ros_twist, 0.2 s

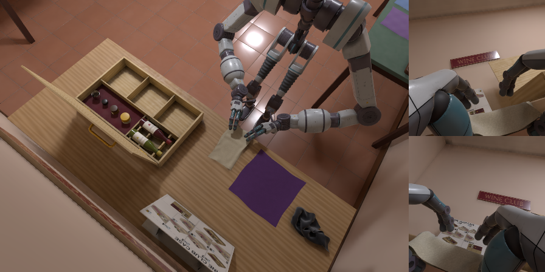R 625 7 821, 81 41 -42, 47 -1 88, 77, tips 21 9 154, 30 106 155, 6 107 155. L 624 105 821, 79 -44 -42, -47 1 -88, 76, tips 21 -10 153, 30 -106 155, 6 -108 154. Base. Camera 1327 168 2197, -37 -18 -91, -59 81 8

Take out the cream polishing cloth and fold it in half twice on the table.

right_twist: {linear: {x: -0.025, y: 0.000, z: 0.005}, angular: {x: 0.00, y: 0.00, z: 0.00}}
right_gripper: {position: 0.068}
right_thumb: {thumb_x: 0.000, thumb_y: 0.024, thumb_z: 0.000}
right_index: {index_x: 0.000, index_y: -0.015, index_z: 0.000}
right_middle: {middle_x: 0.000, middle_y: -0.008, middle_z: 0.000}
left_twist: {linear: {x: -0.025, y: 0.001, z: 0.004}, angular: {x: 0.00, y: 0.00, z: 0.00}}
left_gripper: {position: 0.069}
left_thumb: {thumb_x: 0.001, thumb_y: -0.016, thumb_z: 0.000}
left_index: {index_x: 0.000, index_y: 0.010, index_z: 0.000}
left_middle: {middle_x: 0.000, middle_y: 0.006, middle_z: 0.000}
cmd_vel: {linear: {x: 0.000, y: 0.000}, angular: {z: 0.00}}
